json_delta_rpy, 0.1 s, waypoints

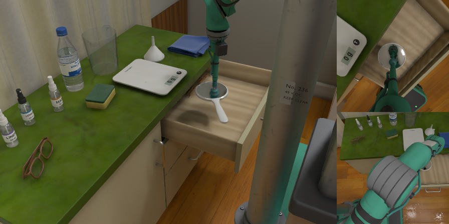R 457 465 111, 0 0 -100, 73 -68 0, 0. Camera -424 122 757, 68 41 -61, 49 -87 -4

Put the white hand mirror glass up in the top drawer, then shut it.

{"arm": {"position": {"x": -0.2, "y": 4.0, "z": -14.8}, "rotation": {"roll": 0.2, "pitch": -0.2, "yaw": 0.3}}}
